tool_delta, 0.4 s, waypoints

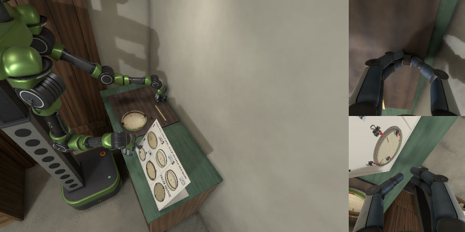R -173 937 533, 0 100 -1, -41 0 -91, 13, tips 0 -15 145, 12 15 147, -12 15 147. L -19 1006 1094, -3 100 -2, 87 4 50, 14, tips 0 16 145, 12 -15 147, -12 -15 147. Base. Camera 1035, 7 74 67, 99 -10 0

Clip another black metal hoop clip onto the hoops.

R500500500500500500501t500499501i500500499m500500500 L500500501500500500486t500472485i500523489m500525488 B500500500
